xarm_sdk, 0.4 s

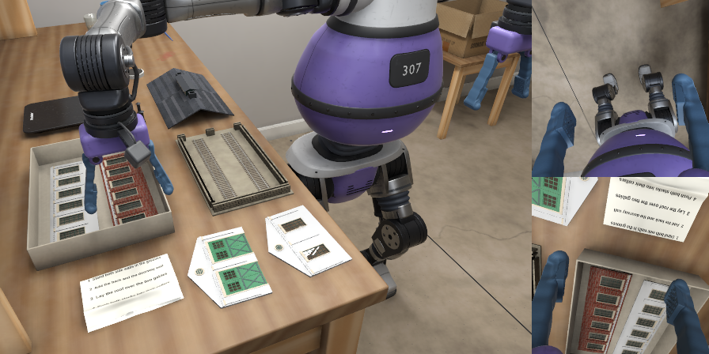R 371 -691 127, 0 0 -100, -1 -100 0, 100. L 443 -42 197, 0 0 -100, 0 -100 0, 100. Camera 930 -698 533, -75 31 -59, 39 92 -1
right.set_servo_cartesian([371.0, -690.8, 127.2, -179.9, 0.0, -0.4])
right.set_gripper_position(847)
left.set_servo_cartesian([443.3, -41.8, 197.4, 180.0, 0.0, 0.1])
left.set_gripper_position(850)

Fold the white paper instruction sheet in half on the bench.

finish()
